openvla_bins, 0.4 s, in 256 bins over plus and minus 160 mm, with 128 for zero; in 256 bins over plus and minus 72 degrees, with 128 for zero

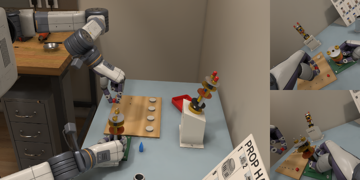R -60 160 949, 15 -15 98, 99 -4 -16, 7, tips 22 31 124, 17 63 125, 7 43 71, -10 40 63, -22 40 57. L -72 32 992, 2 87 49, -99 -4 10, 0, tips 17 -37 124, 16 -57 126, 7 -45 63, -10 -43 56, -22 -42 51. Base. Camera 1475, 1 -87 -50

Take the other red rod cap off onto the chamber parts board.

128 128 128 128 128 128 22 128 128 128 128 128 128 128 128 129 128 128 129 128 128 129 125 157 178 128 128 128 0 127 129 128 128 128 128 128 128 128 128 128 128 128 128 128 128 128 128
